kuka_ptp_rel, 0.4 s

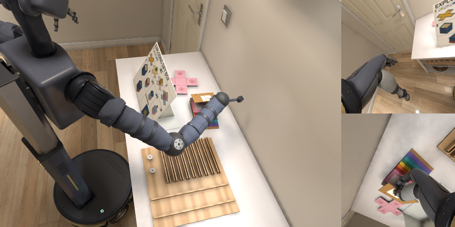R joints 34 49 -23 73 75 -73 129, 633 -387 101, 63 69 -36, -20 -31 -93, 0, tips 15 40 124, 23 52 126, 7 52 125, -10 43 56, -22 42 51. L joints 61 124 -41 142 101 -58 30, 317 374 342, 0 0 -100, -100 0 0, 96, tips 15 12 123, 21 -106 124, 4 -106 125, -13 -107 122, -28 -104 102. Torso joints 720. Base. Camera -168 -729 1002, 50 38 -78, 66 -75 6

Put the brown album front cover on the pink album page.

R: PTP_REL {A1 1.12, A2 -0.75, A3 -0.44, A4 -1.49, A5 -0.06, A6 -0.85, A7 -0.05}
